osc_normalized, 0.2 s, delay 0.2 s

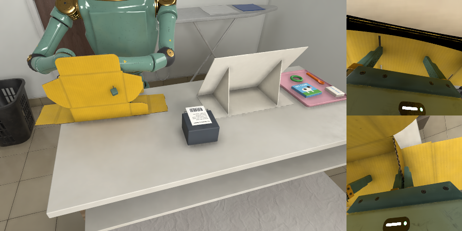R 504 -207 814, 30 1 -95, 6 -100 0, 3. L 495 -33 795, 0 0 -100, 0 -100 0, 110. Base. Camera 1351 127 1400, -78 9 -62, 12 99 -1

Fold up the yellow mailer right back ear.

[0.004, 0.002, -0.038, -0.009, 0.023, 0.011, 0.93, 0.000, 0.000, 0.000, 0.000, 0.000, 0.000, -1.00, 0.000, 0.000, 0.000]
